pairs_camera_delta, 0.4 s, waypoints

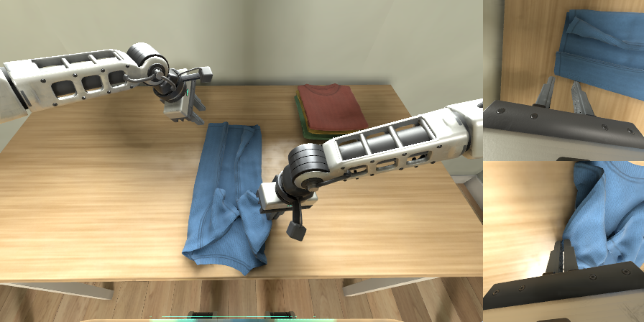R 75 128 535, -18 57 80, -97 4 -24, 4. L -114 -128 613, 30 26 92, -5 97 -26, 32. Base. Head 0 54. Camera 1325, 0 -58 -81

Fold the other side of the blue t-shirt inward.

R: position x=-3 y=+1 z=+2 grip=-4 | L: position x=+0 y=+0 z=+0 rotation rx=-0.1 ry=+0.0 rz=-0.1 | base forward=+0 left=+0 turn_left=+0.0
